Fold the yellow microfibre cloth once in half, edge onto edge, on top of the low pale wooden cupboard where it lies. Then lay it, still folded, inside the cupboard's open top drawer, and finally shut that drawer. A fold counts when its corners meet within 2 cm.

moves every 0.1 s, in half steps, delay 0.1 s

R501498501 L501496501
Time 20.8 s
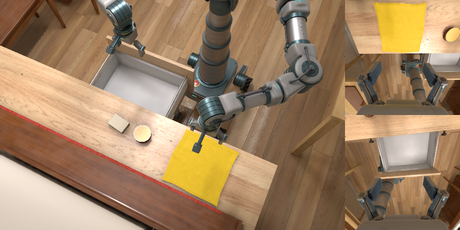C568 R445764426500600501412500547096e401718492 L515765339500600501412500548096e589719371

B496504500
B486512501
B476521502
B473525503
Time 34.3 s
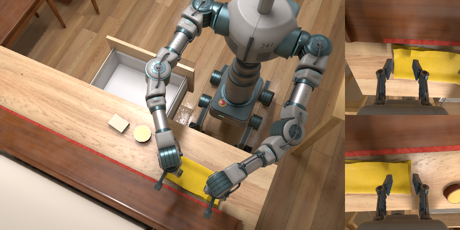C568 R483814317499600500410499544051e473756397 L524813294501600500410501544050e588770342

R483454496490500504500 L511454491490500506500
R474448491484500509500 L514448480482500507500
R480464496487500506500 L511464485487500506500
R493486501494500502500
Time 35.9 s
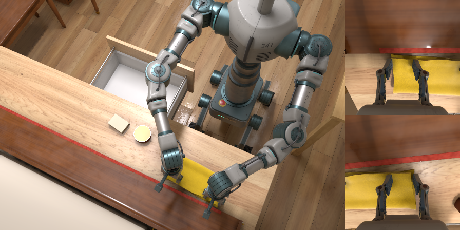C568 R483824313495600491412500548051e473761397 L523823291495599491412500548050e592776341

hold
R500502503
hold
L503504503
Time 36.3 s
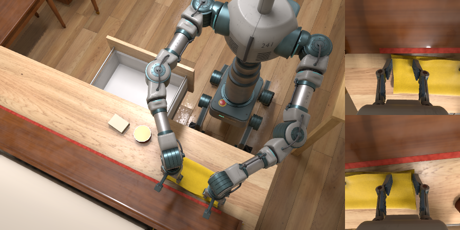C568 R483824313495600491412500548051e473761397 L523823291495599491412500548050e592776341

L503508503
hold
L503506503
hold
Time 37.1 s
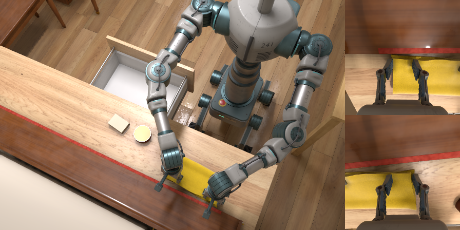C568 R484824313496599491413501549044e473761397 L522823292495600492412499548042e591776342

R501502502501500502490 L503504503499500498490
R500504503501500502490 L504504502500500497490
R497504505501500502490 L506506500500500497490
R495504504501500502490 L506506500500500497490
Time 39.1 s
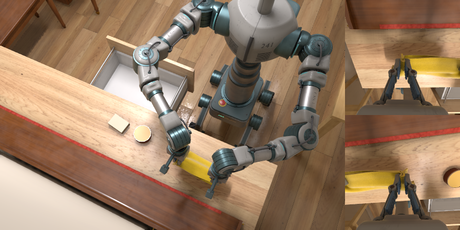C568 R490801330496599490413501549008e460746409 L525800310494599490413500549009e602770337

R507440591 L516440586e529436491
R507444584 L517444581503498497500e520434496
R503464556 L512464551e510456499
L507486518
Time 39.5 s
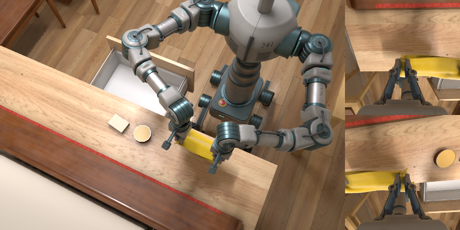C568 R492790345496599490413501549008e453740419 L527789326494599490412500548009e608758336

R497498503
hold
R498496504501500502500
hold
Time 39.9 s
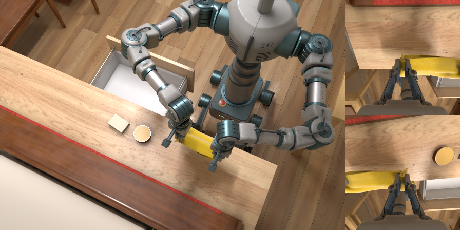C568 R492791345496600491413501549008e453740419 L527790326495600492412500548009e607758336

hold
hold
R498496504
L507496499
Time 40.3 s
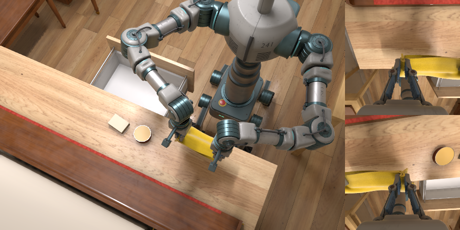C568 R492791345496600491413501549008e453740419 L527790326495599491412500548009e607758336

hold
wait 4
B500500499
B500500492
B500499480
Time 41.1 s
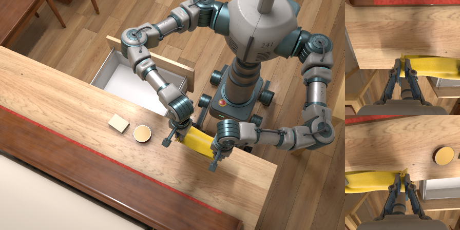C568 R492791346496600491413501549008e452740420 L527790326495599491413499549009e606758336

B500499467
B500499456
B500498445
B500498436
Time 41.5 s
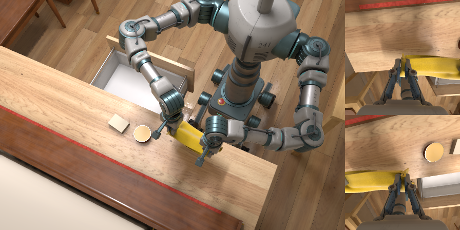C568 R480791355495600492419501558008e448740436 L513790332494600492418499558009e590758333

B500498429
B500498426
B500498424
B500498425
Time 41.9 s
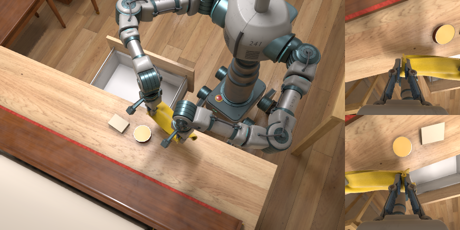C568 R459791379494600493433501574008e446740465 L486790349492600494432500574009e562758333

B499498428
B499498434
B500498443
B500498453
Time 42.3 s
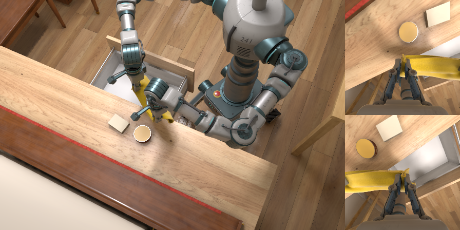C568 R445791405492600494450501586008e449740491 L465789371491600495449500586009e537758339

B500499465
B500500478
B500500490
hold
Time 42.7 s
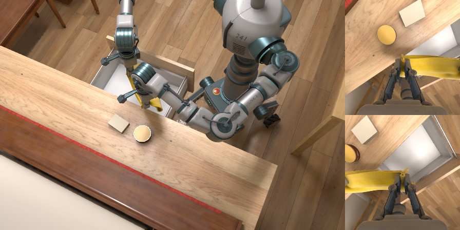C568 R440791418492600495458501591008e452740500 L457789382491599496458500591009e528758342

hold
hold
hold
hold
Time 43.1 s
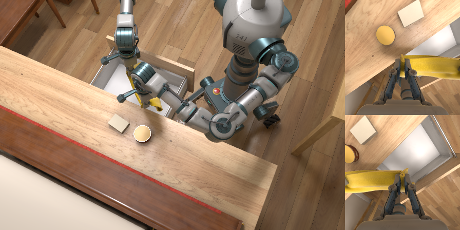C568 R440791418492600495458501591008e452740500 L457790381491599496458499591009e528758342

R502496500500500500500 L502496500500500500500
R492506515500494500500 L501506523500494500500e491494510
R472522543501482502500 L500522562500482500500e478490526
R457534564501474502500 L497532592498474500500e463500543
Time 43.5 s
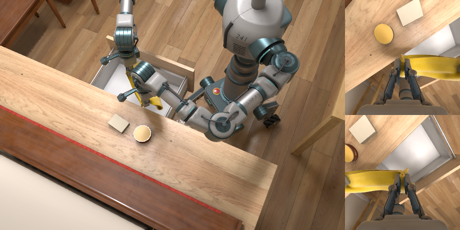C568 R438793421492600495452501588008e451742504 L457792387491600496452499588009e526756345

R453538569500470500500 L495538601498472500500e454512555
R454542567500470500500 L495544600500470500500
R457550560501468502500 L497550594502468500500
R466562548501472502500 L500562580501472502500
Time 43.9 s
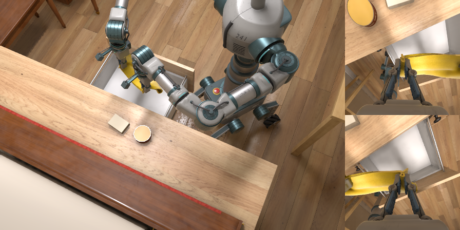C568 R427803435493599493434501575008e451749517 L456802408493600493433500575009e517760357

R473578535499480504500 L501578558497480503500
R483588521497488505500 L504590536497488503500
R492594508497492505500 L507596516497492505500e497548514
R496598499497494505500 L507598504497492505500e503550507
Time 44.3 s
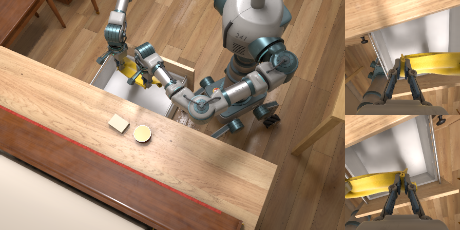C568 R423823441492599490426500567008e451759522 L455822418492599490426500567009e514770363

R499598496497494505500 L508600500497494503500
R499600496497494505500e498544489 L508602500495494503500
R497598495495494505500 L506600501495494505500
R497596495495494505500 L506600499497494505500
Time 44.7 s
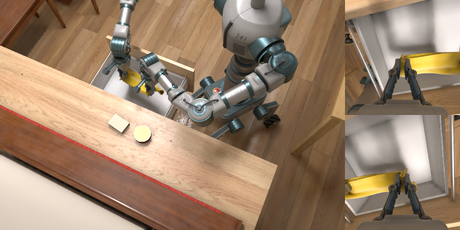C568 R423845440490599487422500563008e450768520 L456844419489599487422500563009e514782365

R496592493497494505500 L504594493497494503500
R493584486497496505500 L501586486495494503500
R492568482497498505500 L498570481
R489554477 L495556476498500501500
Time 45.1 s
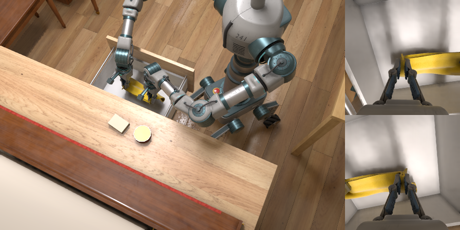C568 R421864437488598484420500560008e451778515 L455863418488598484420500560009e516792369

R486546472497500503500 L493550470498500501500
R486542470 L491546467498500501500
R489534475 L491538469
R491528475 L492530473
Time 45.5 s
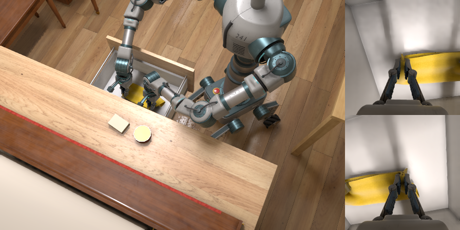C568 R419874431488598483420500560008e452785507 L452873412487598483420500560009e518797370

R493526476 L491528475
R496518481 L492522480
R500506492 L497510487
hold
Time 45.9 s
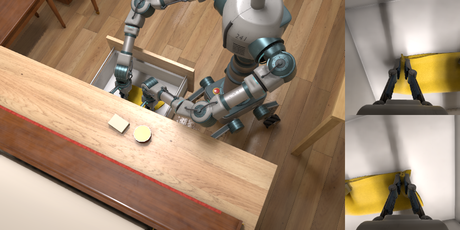C568 R418879428487598483420500560008e453788502 L450878409487598483420500560009e518799371

hold
hold
R502498499500500500518 L503498497500500500517
Le497496505
